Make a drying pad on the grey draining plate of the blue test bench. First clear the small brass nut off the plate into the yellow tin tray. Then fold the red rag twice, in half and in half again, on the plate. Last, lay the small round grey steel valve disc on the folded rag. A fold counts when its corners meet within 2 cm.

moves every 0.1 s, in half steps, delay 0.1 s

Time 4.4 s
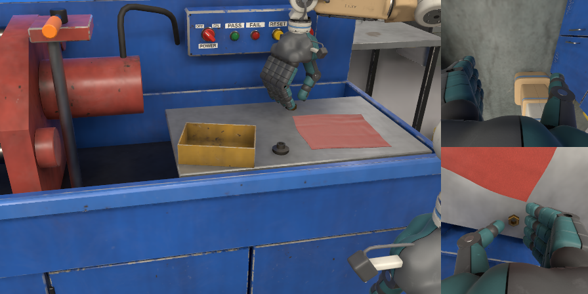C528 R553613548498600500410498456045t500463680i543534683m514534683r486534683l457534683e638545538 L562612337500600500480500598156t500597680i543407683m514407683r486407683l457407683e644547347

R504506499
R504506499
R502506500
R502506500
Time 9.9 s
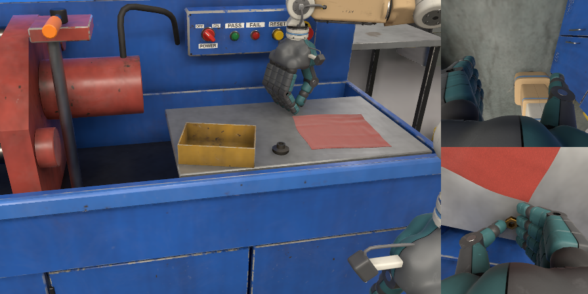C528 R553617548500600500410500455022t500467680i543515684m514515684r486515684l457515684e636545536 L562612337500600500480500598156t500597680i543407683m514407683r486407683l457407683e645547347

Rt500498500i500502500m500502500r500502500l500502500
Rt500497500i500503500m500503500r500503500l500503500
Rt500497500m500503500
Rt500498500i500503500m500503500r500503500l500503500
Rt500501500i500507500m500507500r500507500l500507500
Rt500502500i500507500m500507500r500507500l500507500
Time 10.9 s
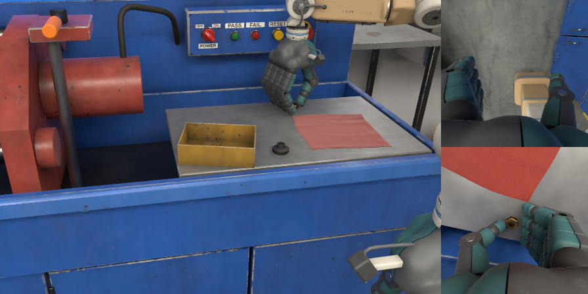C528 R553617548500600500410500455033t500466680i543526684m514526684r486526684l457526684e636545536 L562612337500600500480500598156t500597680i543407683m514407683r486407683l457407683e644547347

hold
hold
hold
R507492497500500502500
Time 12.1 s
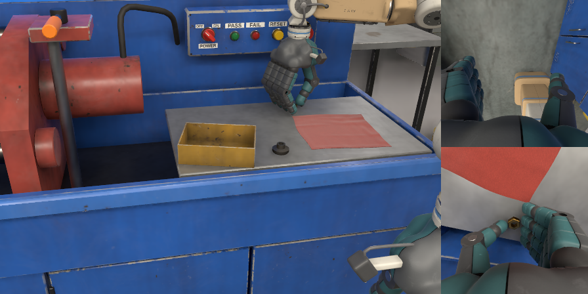C528 R554617548499600499410498455030t500470680i543526684m514526684r486526684l457526684e638546537 L561612337500600500480500598156t500597680i543407683m514407683r486407683l457407683e644547347

hold
Rt500501500i500495500m500495500r500499500l500495500
Rt500499500i500495500m500496500r500501500l500496500
Rm500495500l500495500
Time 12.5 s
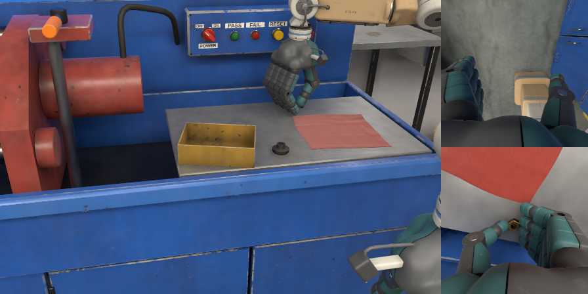C528 R554617547499600499410499455023t500472681i543521683m514521683r486521683l457521683e638547537 L562612337500600500480500598156t500597680i543407683m514407683r486407683l457407683e644547347

Ri500495500m500495500l500495500
Ri500495500m500495500l500495500
Ri500494500m500494500l500494500
hold
Ri500494500m500494500l500494500
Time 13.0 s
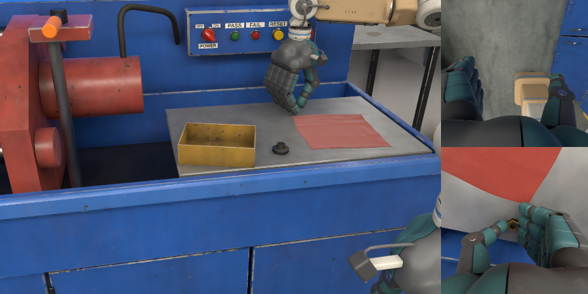C528 R554617547499600499411499455023t500470681i543519684m514519684r486519684l457519684e638546537 L562612337500600500480500598156t500597680i543407683m514407683r486407683l457407683e644547347

Ri500494499m500494499l500494499
Ri500493499m500493499l500493499
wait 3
Rt500501499
hold
hold
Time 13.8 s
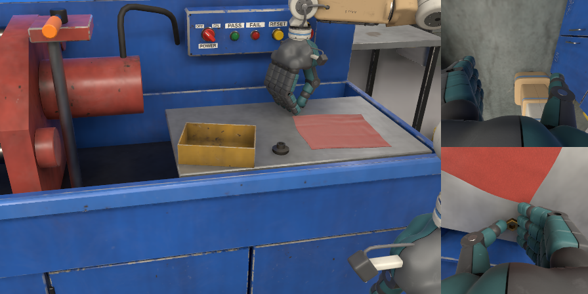C528 R554617547499600499410499455022t500468681i543517684m514517684r486517684l457517684e638546537 L562612337500600500480500598156t500597680i543407683m514407683r486407683l457407683e644547347

Rt500505499i500498499m500498499r500498499l500498499
Rt500508498i500496499m500496499r500497499l500496499
R504496499t500511497i500495498m500495498r500496498l500495498
hold
hold
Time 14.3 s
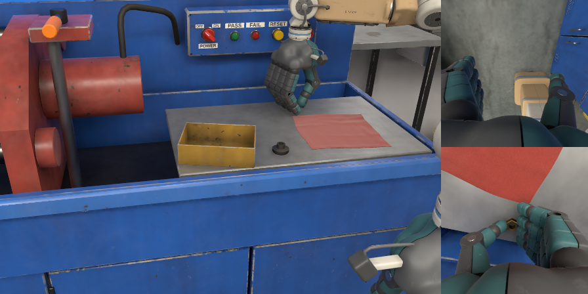C528 R554617547499600499410499455021t500469680i543516684m514516684r486516684l457516684e638546537 L562612337500600500481500598156t500597680i543407683m514407683r486407683l457407683e644547347

R504490499
R504482499
R504474497
R504470497t500507498i500497499r500497499l500497499
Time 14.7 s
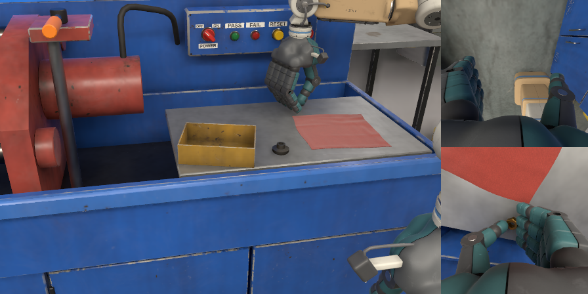C528 R554615547499600499410499455015t500473679i543514683m514514683r486514683l457514683e638546537 L562612337500600500480500598156t500597680i543407683m514407683r486407683l457407683e644547347

R502468498
R502470498t500503500i500499500r500499500l500499500
R504480497t500499502i500498501m500498501r500498501l500498501
Rt500499502
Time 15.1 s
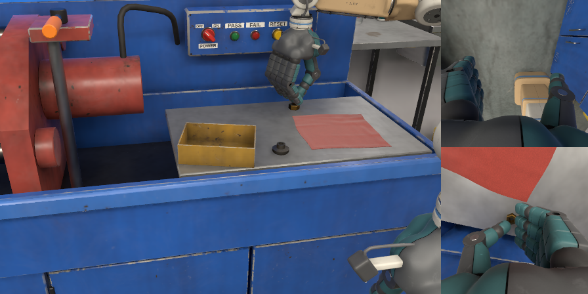C528 R554610547498600499410498455008t500478678i543512682m514512682r486512682l457512682e638545539 L562612337500600500480500598156t500597680i543407683m514407683r486407683l457407683e644547347

R504496499t500500502i500498501m500498501r500498501l500498501
Rt500502502i500497501m500497501r500497501l500497501
R504496497t500503501
Rt500504500
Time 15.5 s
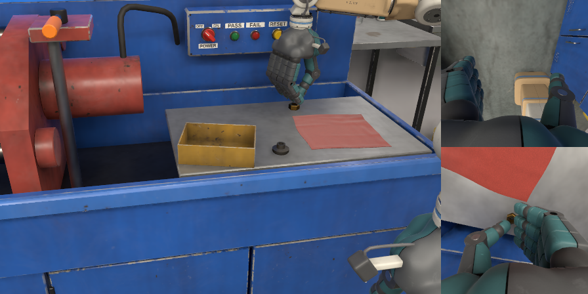C528 R554610547499600499410498456005t500478680i543509684m514509684r486509684l457509684e638544539 L562612337500600500480500598156t500597680i543407683m514407683r486407683l457407683e644547347

Rt500505500i500502500m500502500r500502500l500502500
R504496499500504500500t500498500i500511500m500511500r500511500l500511500
R506498501500510500500t500491500i500511499m500511499r500511499l500511499
R506500501500514500500t500485500i500517499m500517499r500517499l500517499
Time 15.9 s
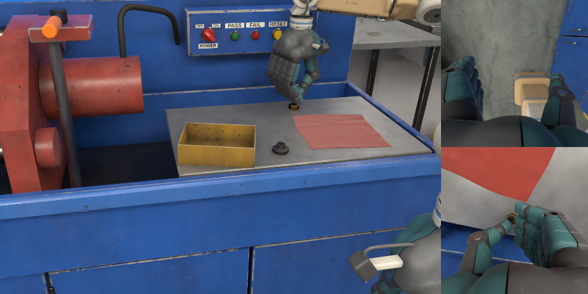C528 R554610547499600499410499456004t500481680i543511684m514511684r486511684l457511684e639545539 L562612337500600500480500598156t500597680i543407683m514407683r486407683l457407683e644547347

R506500501502516500500t500486500i500514500m500514500r500514500l500514500
R506502501502514500500i500513500m500513500r500513500l500513500
R506506499500510500500t500494500
R504508499500506500500i500504500m500504500r500504500l500504500
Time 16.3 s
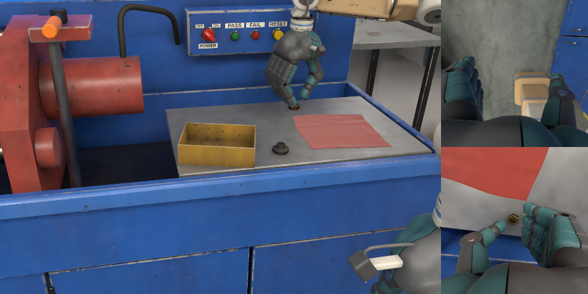C528 R555612548499600500405499467037t500467680i543530683m514530683r486530683l457530683e639545539 L562612337500600500480500598156t500597680i543407683m514407683r486407683l457407683e644547347

R504506499
R504506497
R504506497
R504506499
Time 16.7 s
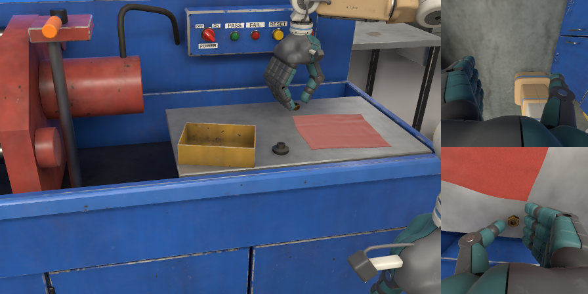C528 R555614548499600500405499469041t500465680i543532683m514532683r486532683l457532683e639546538 L562612337500600500480500598156t500597680i543407683m514407683r486407683l457407683e644547347

R504506499
R504506497
R504506497
R502506500
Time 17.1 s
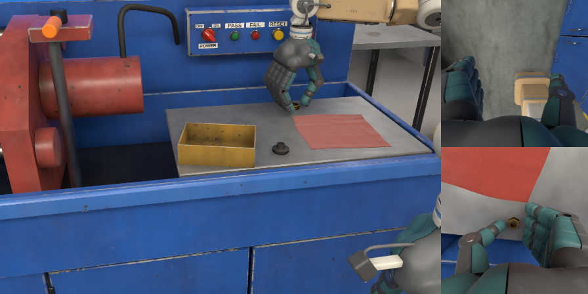C528 R555616548499600500405499469041t500465680i543532683m514532683r486532683l457532683e639546538 L562612337500600500480500598156t500597680i543407683m514407683r486407683l457407683e644547347

R502506500
R504496497
hold
hold
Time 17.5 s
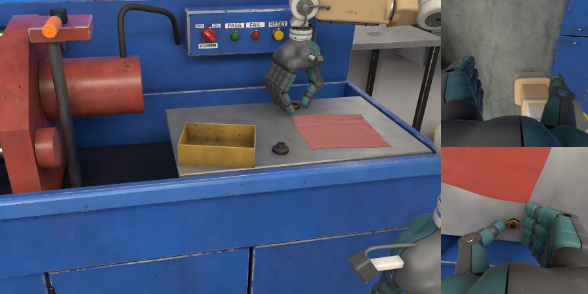C528 R555617547500600500405500469041t500465680i543532683m514532683r486532683l457532683e638547537 L562612337500600500480500598156t500597680i543407683m514407683r486407683l457407683e644547347

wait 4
R504498499
Rt500499500
hold
R502498500
hold
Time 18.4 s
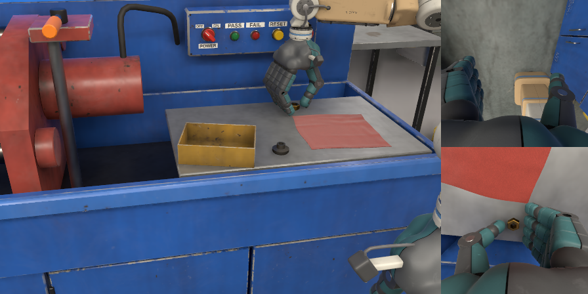C528 R555617547500600500405500469041t500465680i543532683m514532683r486532683l457532683e638547537 L562612337500600500480500598156t500597680i543407683m514407683r486407683l457407683e644547347

R504498499
hold
Rt500502500i500498500m500498500r500498500l500498500
R504500499t500504500i500496500m500496500r500496500l500496500
hold
Rt500504500i500496500m500496500r500496500l500496500
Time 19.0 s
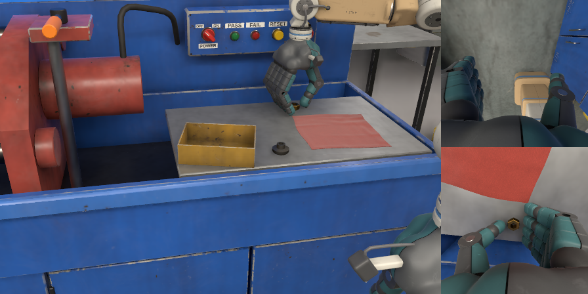C528 R555617548500600500405500469038t500466680i543530683m514530683r486530683l457530683e638547537 L562611337500600500480500598156t500597680i543407683m514407683r486407683l457407683e644547347

Rt500504500i500496500m500496500r500496500l500496500
Rt500504500i500496500m500496500r500496500l500496500
Rt500504500i500496500m500496500r500496500l500496500
Rt500504500i500496500m500496500r500496500l500496500
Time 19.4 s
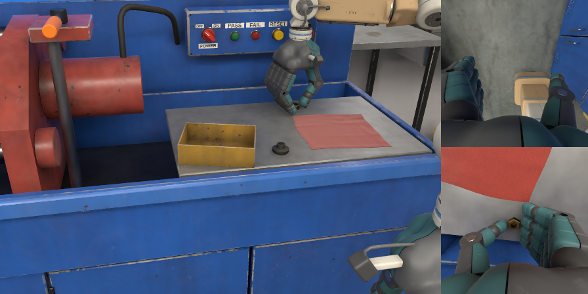C528 R555617548500600500405500469031t500468680i543525683m514525683r486525683l457525683e638547537 L562612337500600500480500598156t500597680i543407683m514407683r486407683l457407683e644547347

Rt500504500i500496500m500496500r500496500l500496500
Rt500504500i500496500m500496500r500496500l500496500
Rt500504500i500496500m500496500r500496500l500496500
Rt500504500i500496500m500499500r500496500l500496500
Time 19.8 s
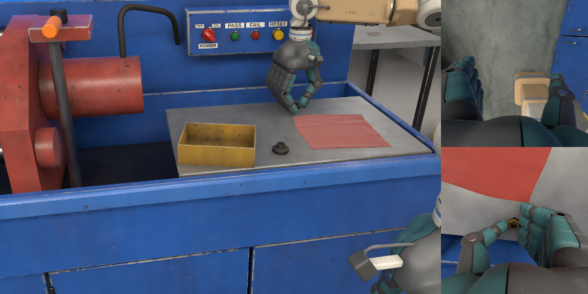C528 R555617548500600500405500469024t500471680i543521683m514521683r486521683l457521683e638547537 L562612337500600500480500598156t500597680i543407683m514407683r486407683l457407683e644547347

Rt500499500i500496500m500501500r500496500l500496500
R502500498498502502500i500495500r500501500l500495500
Rr500501500
R504500497i500495500r500501500l500495500
hold
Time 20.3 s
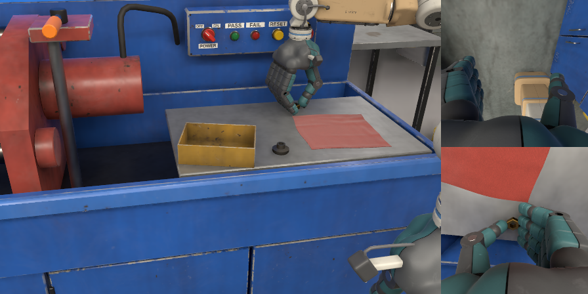C528 R555617548500600500405500470023t500470680i543519684m514519684r486519684l457519684e638546537 L562612337500600500480500598156t500597680i543407683m514407683r486407683l457407683e644547347

Ri500495500l500495500
Rt500499500
Ri500498500l500498500
Rt500503499m500498499r500498499
Rt500506499i500497499m500497499r500497499l500497499
Rt500509498i500496499m500496499r500496499l500496499
hold
hold
hold
hold
hold
hold
hold
R504500497
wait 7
R504498497
R504494497
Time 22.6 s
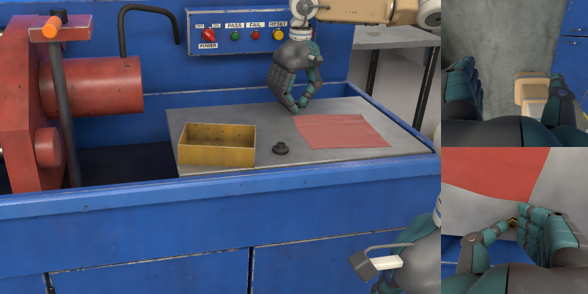C528 R555618548499600500405499470021t500471680i543517683m514517683r486517683l457517683e638547537 L562612337500600500480500598156t500597680i543407683m514407683r486407683l457407683e644547347

R504488497
R504482497
R504476497
R504474497
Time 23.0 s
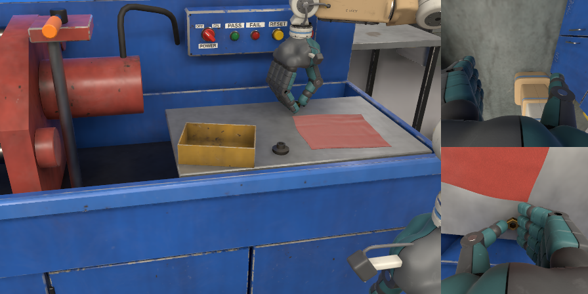C528 R555616548499600500405499470020t500471680i543517684m514517684r486517684l457517684e639546538 L561612337500600500480500598156t500597680i543407683m514407683r486407683l457407683e644547347

R504474499
R504476499
R504482499
hold
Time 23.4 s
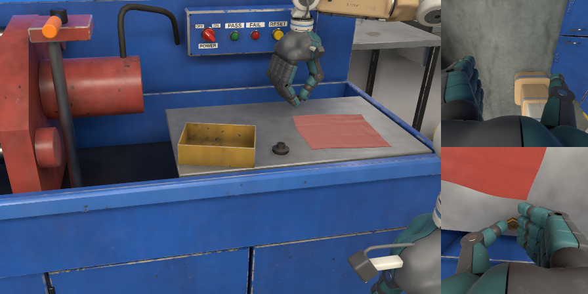C528 R555611548499600500405499470020t500471680i543517684m514517684r486517684l457517684e639545539 L562612337500600500480500598156t500597680i543407683m514407683r486407683l457407683e644547347

hold
R504496497
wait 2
R496478491496500503500
R486460478493502507500
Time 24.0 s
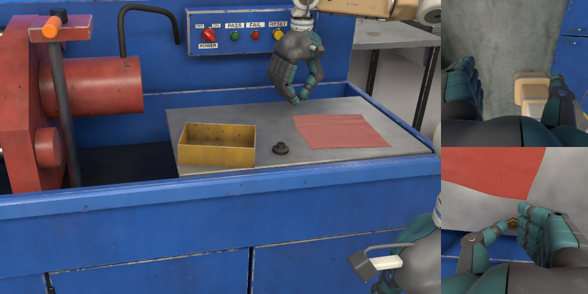C528 R555611548499600500405499470020t500471680i543517684m514517684r486517684l457517684e639545540 L562612337500600500480500598156t500597680i543407683m514407683r486407683l457407683e644547347

R470444463490504512500
R459440447485506515500
R444444431480510520500
R436458423476512525500
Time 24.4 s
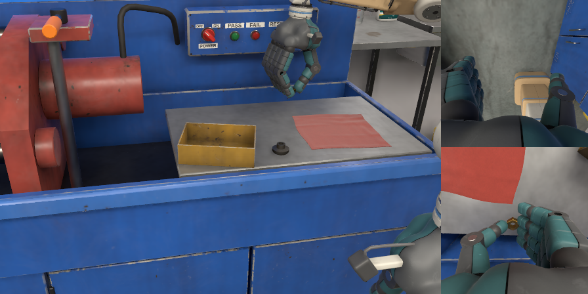C528 R548601540491599492404489473020t500471680i543517684m514517684r486517684l457517684e638542540 L562612337500600500480500598156t500597680i543407683m514407683r486407683l457407683e644547347

R431476418474508525500
R428488414474504523500
R426494413476504523500
R426496413476506525500
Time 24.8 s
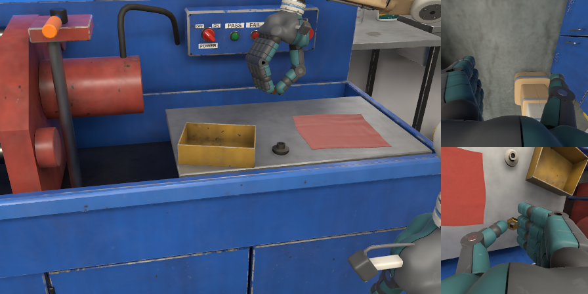C528 R534596524475594477406471482020t500471680i543517684m514517684r486517684l457517684e633543535 L562611337500600500480500598156t500597680i543407683m514407683r486407683l457407683e644547347

R428498412478508525500
R430498414478510525500
R428498412473514530500
R430502414472518534500
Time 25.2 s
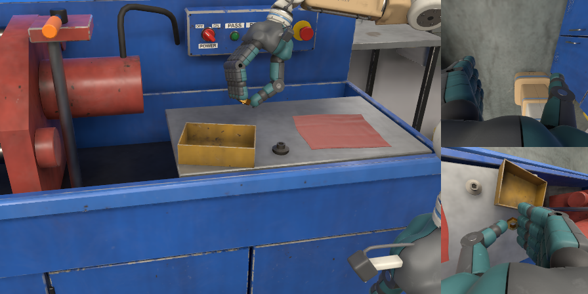C528 R515596503457582462413452495020t500471680i543517684m514517684r486517684l457517684e628545525 L561612337500600500480500598156t500597680i543407683m514407683r486407683l457407683e645547347

R433502417479518527500
R438502422487516519500
R450502434492512514500
R468506453496510509500
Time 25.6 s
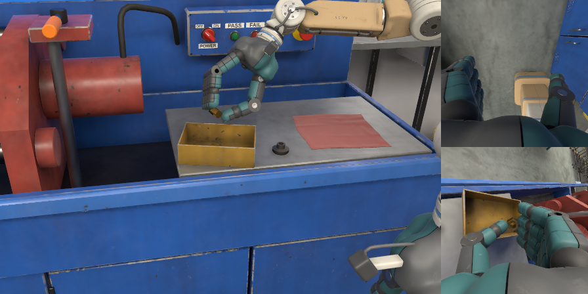C528 R499597485439565456423438514020t500471680i543517684m514517684r486517684l457517684e624548513 L562611337500600500480500598156t500597680i543407683m514407683r486407683l457407683e645547347

R488502478497508507500
R501498494m500496498r500496498
hold
hold
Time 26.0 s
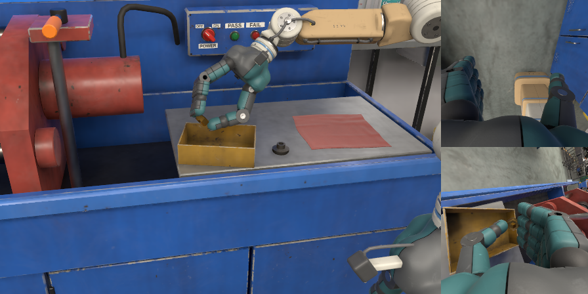C528 R494598479434562457427435520020t500471680i543517684m514517684r486517684l457517684e622548508 L561612337500600500480500598156t500597680i543407683m514407683r486407683l457407683e645547347

R506514497502502500500
R506534497504504499500
R507544497504508499500
R506542499504510499500
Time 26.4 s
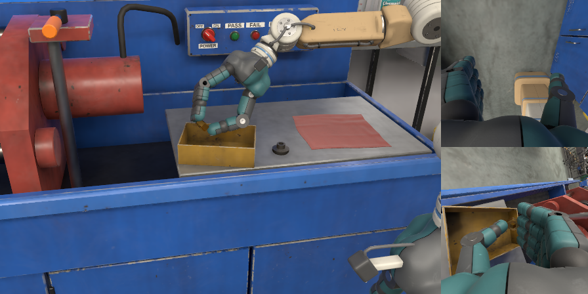C528 R494603479433562459427435520020t500471680i543517683m514517683r486517683l457517683e621548506 L562612337500600500480500598156t500597680i543407683m514407683r486407683l457407683e645547347

R508540498504508497500
R507530497502506500500
R508514498502504500500
hold
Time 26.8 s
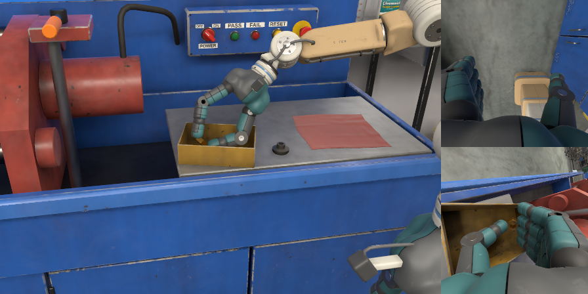C528 R494612479432564463427435522020t500471680i543517683m514517683r486517683l457517683e621548502 L561612337500600500480500598156t500597680i543407683m514407683r486407683l457407683e645547347

hold
hold
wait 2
R509490496
hold
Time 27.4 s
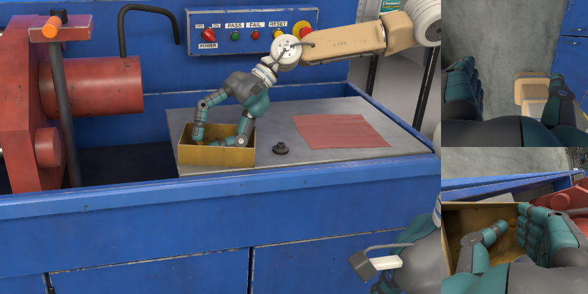C528 R494613479432564465427435523020t500471680i543517683m514517683r486517683l457517683e620548501 L561612337500600500480500598156t500597680i543407683m514407683r486407683l457407683e645547347

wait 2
Rt500504499i500498499m500498499r500498499l500498499
Rt500499500i500499500m500499500r500499500l500499500
Ri500501500m500501500r500501500l500501500
Rt500498500i500502500m500502500r500502500l500502500
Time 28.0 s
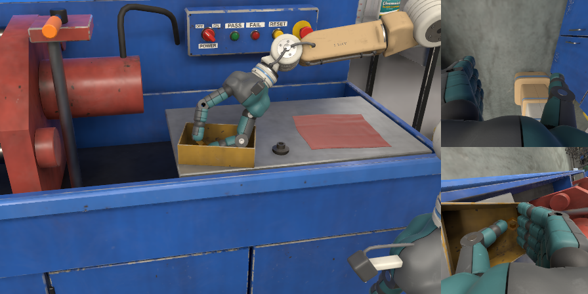C528 R494613479432564465427435523022t500470680i543517683m514517683r486517683l457517683e621548502 L561612337500600500480500598156t500597680i543407683m514407683r486407683l457407683e645547347

R510492498t500498500i500503500m500503500r500503500l500503500
Rt500497500i500503500m500503500r500503500l500503500
Rt500495500i500504500m500504500r500504500l500504500
hold
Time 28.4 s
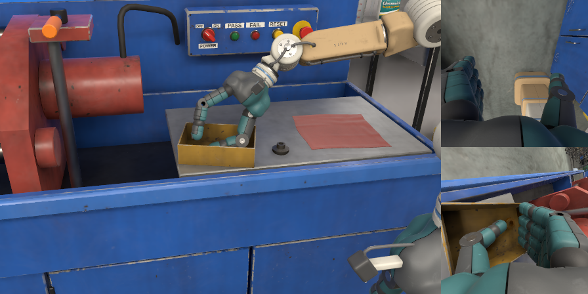C528 R494613479432564465427435523025t500468680i543520684m514520684r486520684l457520684e621548502 L562612337500600500480500598156t500597680i543407683m514407683r486407683l457407683e645547347

Rt500495500
hold
Rt500495500
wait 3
R510472498500496500500
R512446498500492502500t500496501
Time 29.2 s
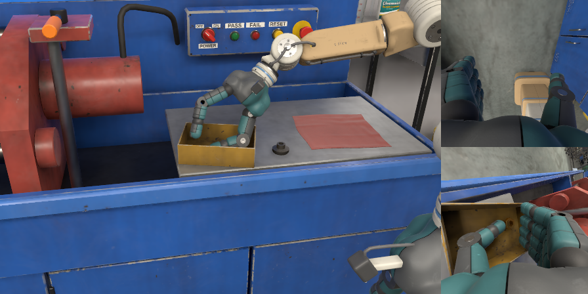C528 R494613479432564465427435523031t500465679i543523684m514523684r486523684l457523684e621548502 L562612337500600500480500598156t500597680i543407683m514407683r486407683l457407683e645547347

R514418499509484504500t500500501i500504500m500504500r500504500l500503500
R523410502519474504500t500503501i500505500m500505500r500505500l500505500
R545434503536470505500t500505501i500505500m500505500r500505500l500505500
R569472507548470505500t500505500
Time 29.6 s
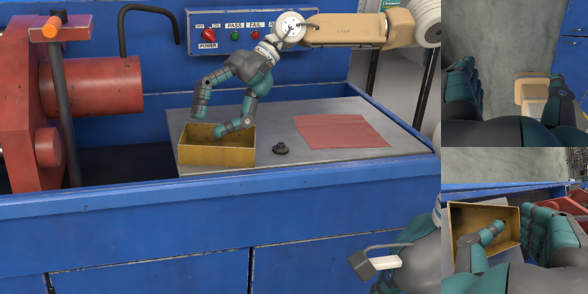C528 R496601479434564462427433513036t500463680i543524684m514524684r486524684l457524684e624550508 L561612337500600500480500598156t500597680i543407683m514407683r486407683l457407683e645547347

R575496508550464505500t500504500
R569498507548456505500t500499500i500504500m500504500r500504500l500504500
R563502508545452503500t500495500i500507500m500507500r500507500l500507500 L504496499
R558502507543452502500
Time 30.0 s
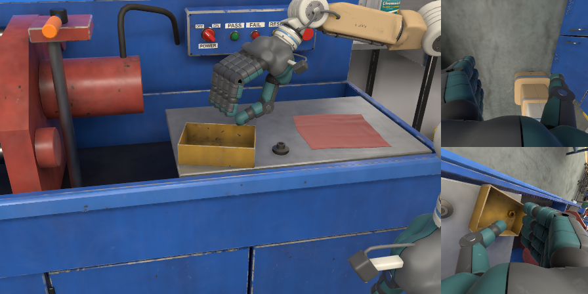C528 R509596481439573469432432472035t500467680i543528684m514528684r486528684l457528684e633557514 L562612337500600500480500598156t500597680i543407683m514407683r486407683l457407683e645547347

R554500506541452500500
R552500506539450501500
R548498507536452499500
R548500507535452499500
